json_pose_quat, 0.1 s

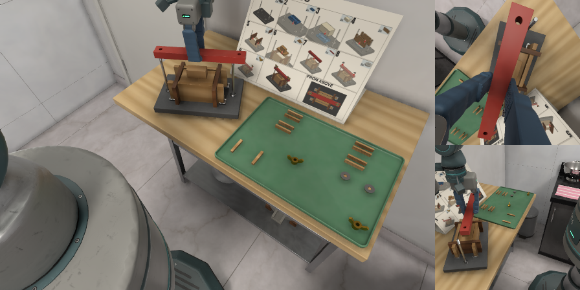R 593 46 994, -1 0 -100, 97 26 -1, 29. Camera 47 -293 1412, 53 29 -80, 43 -90 -5
{"arm": {"position": [0.593, 0.046, 0.994], "rotation": [0.001, -0.610, -0.792, 0.004], "gripper": 0.029}}

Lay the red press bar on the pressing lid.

{"arm": {"position": [0.606, 0.065, 0.993], "rotation": [0.001, -0.606, -0.796, -0.002], "gripper": 0.000}}
